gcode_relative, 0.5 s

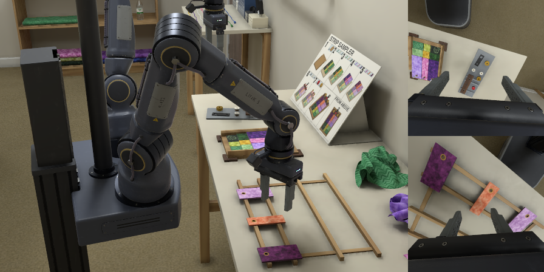R 354 -352 929, 0 0 -100, -49 87 0, 60. L 420 339 1127, 0 0 -100, 0 100 0, 110. Base. Camera -131 -1337 1629, 26 86 -43, 95 -30 -1

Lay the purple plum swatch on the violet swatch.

T1 G91 G1 X-47.0 Y-96.0 Z-14.5 A0.1 B-0.1 C-32.5 S60.0
T2 G91 G1 X-0.1 Y-0.3 Z0.1
